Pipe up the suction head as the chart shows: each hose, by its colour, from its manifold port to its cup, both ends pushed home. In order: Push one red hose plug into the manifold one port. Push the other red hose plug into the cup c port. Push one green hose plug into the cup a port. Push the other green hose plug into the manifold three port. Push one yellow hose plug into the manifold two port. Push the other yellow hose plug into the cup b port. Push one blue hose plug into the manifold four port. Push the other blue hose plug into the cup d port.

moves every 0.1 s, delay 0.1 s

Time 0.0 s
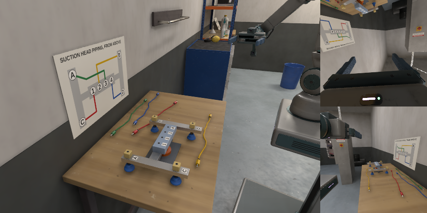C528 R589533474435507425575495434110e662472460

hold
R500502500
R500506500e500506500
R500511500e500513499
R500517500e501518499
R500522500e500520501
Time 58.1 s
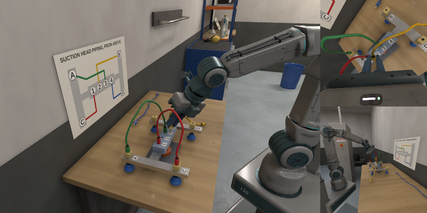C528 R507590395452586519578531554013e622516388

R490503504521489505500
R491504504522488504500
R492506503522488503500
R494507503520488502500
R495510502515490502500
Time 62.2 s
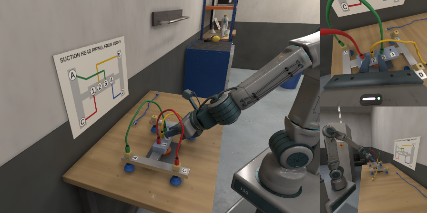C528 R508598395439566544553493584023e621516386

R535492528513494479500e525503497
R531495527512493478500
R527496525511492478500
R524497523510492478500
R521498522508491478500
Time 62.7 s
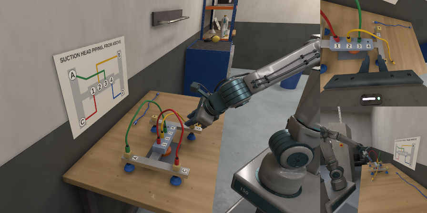C528 R527594408458574553532458585023e634518385

R519499520506491477500
R517500519504490477500
R515502518503489478500
R514503516501488478500
R512504515499487478500
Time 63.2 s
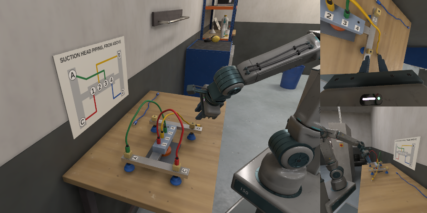C528 R537593419481582554495444582023e633518388

R510505514498487479500
R508506513496486480500
R506507512494485481500
R505507512493484482500
R504508510492484483500
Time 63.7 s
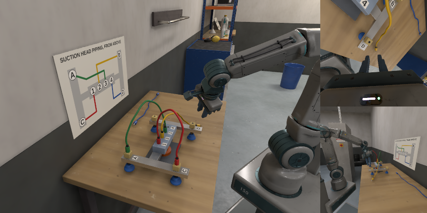C528 R542596426500589546454459579023e627517390

R502509509491483485500
R501509508490482487500
R501508507489481488503
R499508506488481490500
R499507505490485493500
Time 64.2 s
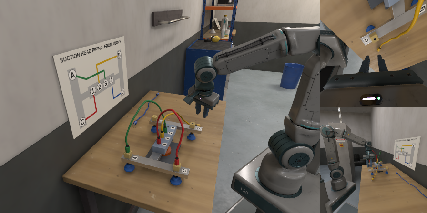C528 R544601431512594531422490562026e618516392

R499503502495492497500
hold
hold
hold
hold
hold
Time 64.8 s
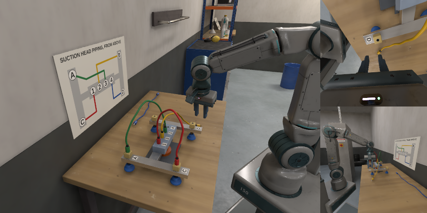C528 R543602432515596524414500551026e615516392

R500509511501503499500
R500518523503507498500
R500525529505512497500
R500526528506516496500
R500524520506518494500
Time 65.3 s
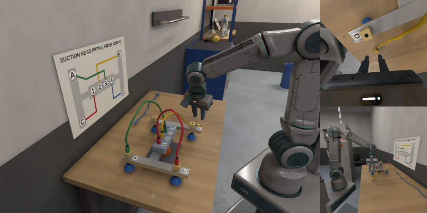C528 R544611441521594527422500562026e607517394

R500521512506518493500
R501520505505513496500
R501520501502506498500
R501516500
R499511500
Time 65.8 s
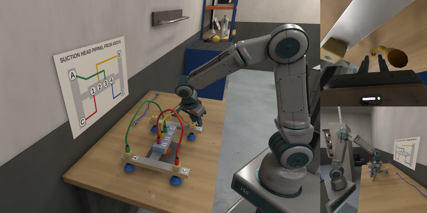C528 R544622446535590527438501578026e590520396

R500506500
R500503499501500500473
hold
R500501500
hold
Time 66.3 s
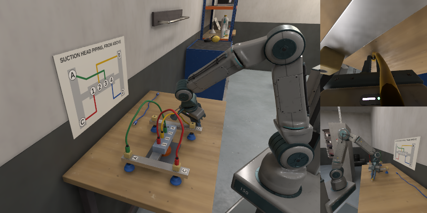C528 R544625446535589528438500578013e588521396

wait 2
R498487500501501501500
R495472499504501503500
R487462498510503508500
R478460497515505513500
R471465496516505517500
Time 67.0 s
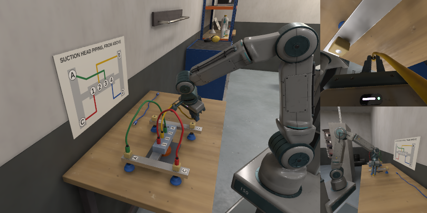C528 R540612445529589536441487580013e594519394

R468472495514504520500
R467479495510504522500
R467484495507503523500
R469488495504503524500
R471490495501503525500
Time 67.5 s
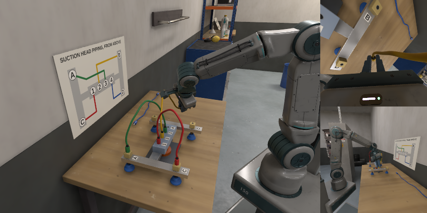C528 R522600443498585553461450577013e603517392

R473491496497502524500
R475492496494501524500
R477494496491501523500
R478495496488501522500
R479497496485500520500
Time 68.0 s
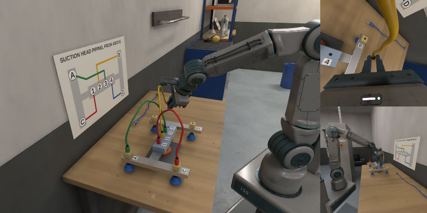C528 R508596441463581546488447584013e610517392

R480497495483500518500
R483497496483500515500
R484499497483499512500
R486500498482499510500
R487501497481499508500
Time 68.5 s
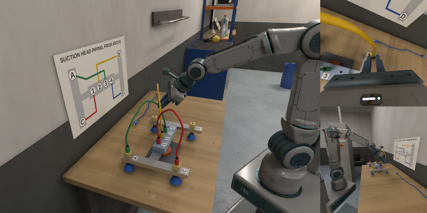C528 R498595439440577522501473596013e610517393

R487503497482499507500
R488507498485499505500
R490509498490499503500
R495506498495499502500
hold
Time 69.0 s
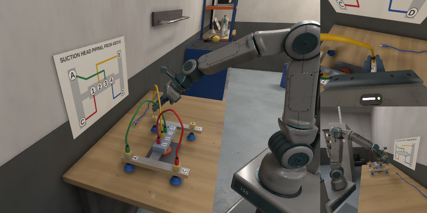C528 R492598438433574502502499600013e602518395

hold
hold
hold
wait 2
R501501499500500499500
hold
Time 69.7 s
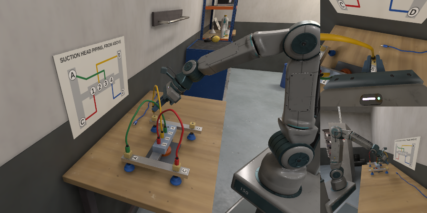C528 R492598438433574501501500600013e601518395

R500500500
hold
hold
R500501500
R500502501
R501503501
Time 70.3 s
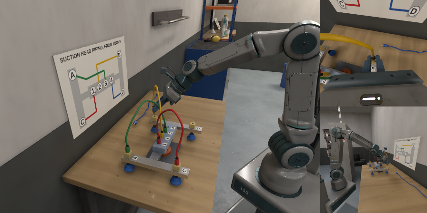C528 R492599438433574501501500600013e601518395

R501503501500500501500
R500504500
R500505500
R500507500
R500509500e497501504
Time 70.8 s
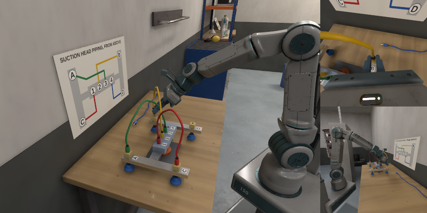C528 R493601438432574501501499600013e600518395

R500513501
R500516501
R500516500
R499515500
R499513500
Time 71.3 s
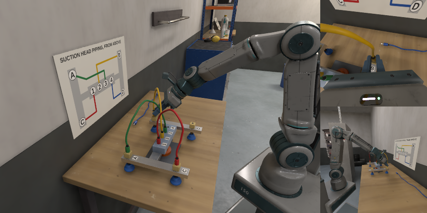C528 R493604438431572501501500600013e600518397

hold
R499506500
R499501500
R499499500
hold
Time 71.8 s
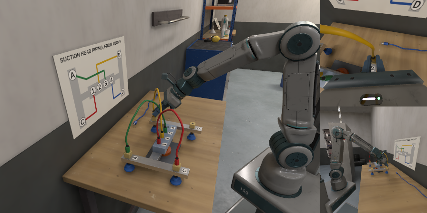C528 R493604438432573501501500600013e599518397

hold
R500501501
hold
R500502501
hold
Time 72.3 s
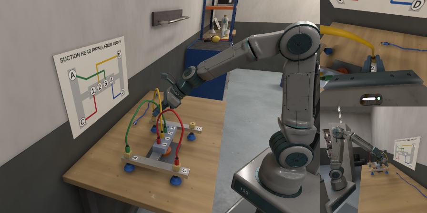C528 R493604438432574501501500600013e599518397

hold
R499502500500500499510
hold
hold
hold
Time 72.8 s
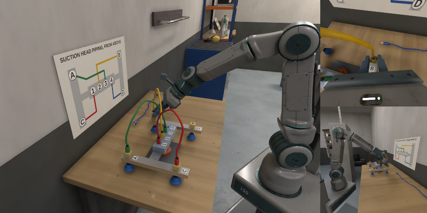C528 R492605438433574501501500600023e599518397

R504497500499501500500
R516489501497502500500
R525485505493504500500
R522493516486509499500
R513504526481512498500
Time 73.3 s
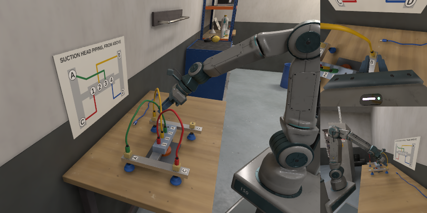C528 R500600440432574498506508599023e605517396

R506511531479513497500
R503512530478513496500
R497513527479512495500
R491513523479512495500
R483511515479513494500
